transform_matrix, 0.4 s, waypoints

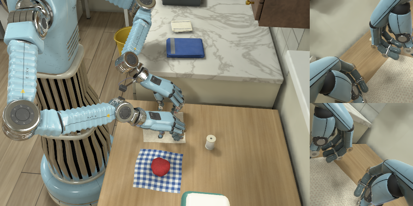R 489 -265 37, 0 0 -100, 94 33 0, 29, tips 16 68 127, 25 111 127, 6 115 127, -11 115 122, -28 118 106. L 480 -137 37, 0 0 -100, -98 18 0, 34, tips 16 -64 127, 25 -114 127, 6 -114 127, -11 -115 122, -28 -118 106. Camera 523 -1008 939, -7 70 -71, 100 10 0
right matrix: -0.334 0.942 -0.003 0.489 0.942 0.334 0.001 -0.265 0.002 -0.002 -1.000 0.037; gripper: 0.029; thumb: 0.016 0.068 0.127; index: 0.025 0.111 0.127; middle: 0.006 0.115 0.127; ring: -0.011 0.115 0.122; little: -0.028 0.118 0.106
left matrix: -0.176 -0.984 -0.001 0.480 -0.984 0.176 0.004 -0.137 -0.004 0.002 -1.000 0.037; gripper: 0.034; thumb: 0.016 -0.064 0.127; index: 0.025 -0.114 0.127; middle: 0.006 -0.114 0.127; ring: -0.011 -0.115 0.122; little: -0.028 -0.118 0.106

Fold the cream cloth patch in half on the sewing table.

right matrix: -0.334 0.942 -0.001 0.489 0.942 0.334 0.002 -0.262 0.002 -0.001 -1.000 0.034; gripper: 0.034; thumb: 0.016 0.064 0.127; index: 0.025 0.114 0.127
left matrix: -0.176 -0.984 0.000 0.480 -0.984 0.176 0.002 -0.137 -0.002 0.000 -1.000 0.034
